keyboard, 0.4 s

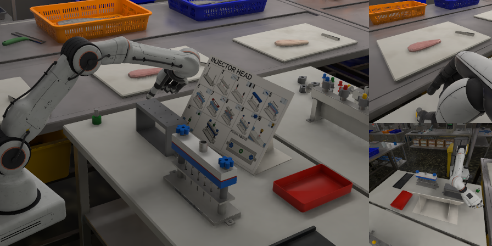R -93 867 1921, -57 81 15, 26 0 97, 22, tips 22 36 176, 22 97 178, 9 62 105, -14 57 94, -30 55 85. Base. Camera 1811, 2 46 89, 100 -4 0

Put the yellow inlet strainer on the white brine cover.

> f17 x1
